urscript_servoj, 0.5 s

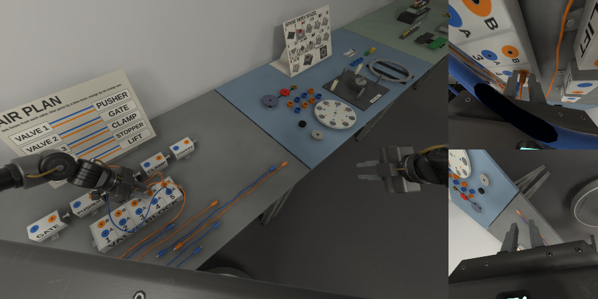R joints 46 68 -45 126 -71 -19 31, 471 -345 246, 42 29 -86, -86 -18 -48, 22. L joints 29 67 -64 102 -40 2 35, 397 338 59, 17 -55 -81, 96 28 1, 22. Torso joints 885. Base. Camera 123 10 752, 59 8 -81, 14 -99 0
servoj([0.8020, 1.1814, -0.7938, 2.2002, -1.2363, -0.3283, 0.5376]) # right
rq_move(203) # right
servoj([0.5139, 1.1612, -1.1199, 1.7865, -0.6951, 0.0295, 0.6092]) # left
rq_move(203) # left
set_torso([0.885])
set_base([0.000, 0.000, 0.0000])

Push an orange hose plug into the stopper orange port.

servoj([0.8011, 1.1830, -0.7935, 2.2025, -1.2352, -0.3286, 0.5383]) # right
servoj([0.5377, 1.2857, -1.0808, 1.8889, -0.7404, 0.0873, 0.6688]) # left
set_base([0.000, 0.000, -0.0005])
